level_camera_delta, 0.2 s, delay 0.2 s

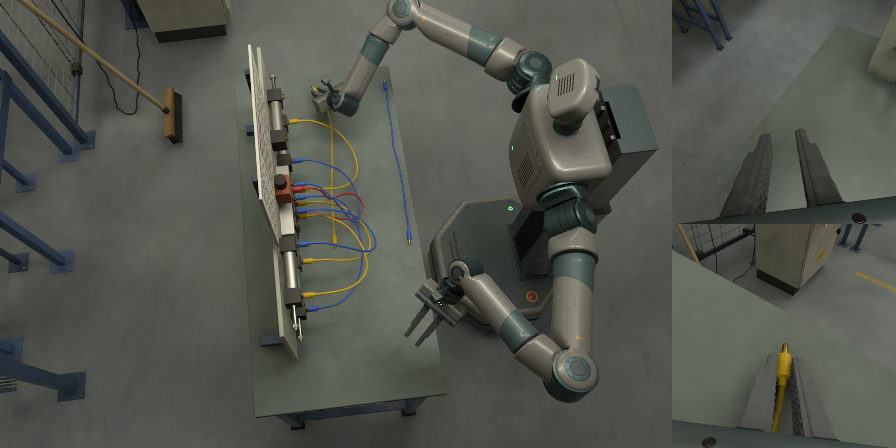R -139 1843 1276, -42 64 64, 83 0 56, 15. L 152 1647 337, -46 75 -48, -73 -1 68, 26. Base. Camera 2715, -4 93 38, 100 4 0

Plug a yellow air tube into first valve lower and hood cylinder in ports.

R498455522501499501485 L501499500 B500500500
